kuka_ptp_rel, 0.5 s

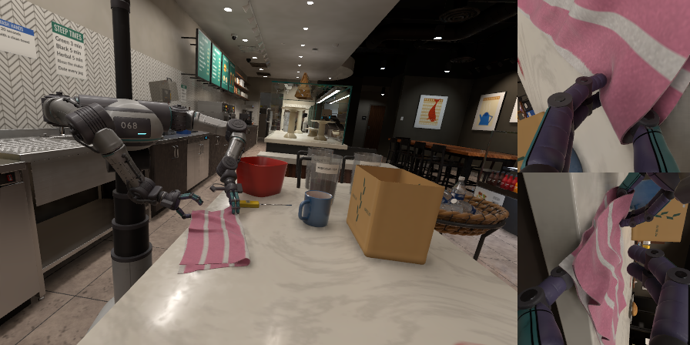R joints 90 -12 29 88 -30 55 -25, 361 123 889, 58 77 -27, 16 22 96, 34, tips 0 -23 96, 8 23 97, -8 22 97. L joints 79 61 68 104 17 28 -103, 425 221 888, 73 -22 -65, -62 19 -76, 0, tips 0 3 98, 8 -3 98, -8 -2 97. Torso joints 368. Camera 1007 -164 1176, -76 61 -22, 61 79 8

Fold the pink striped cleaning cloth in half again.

R: PTP_REL {A1 4.40, A2 -0.73, A3 1.53, A4 0.61, A5 4.67, A6 -6.76, A7 -0.51}
R: GRIP(23.3)
R: SET_thumb({thumb_x 0.0, thumb_y 4.3, thumb_z -1.0})
R: SET_index({index_x 0.0, index_y -3.5, index_z -0.5})
R: SET_middle({middle_x 0.0, middle_y -3.3, middle_z -0.5})
L: PTP_REL {A1 0.14, A2 0.02, A3 -0.06, A4 0.08, A5 0.14, A6 0.05, A7 -0.08}
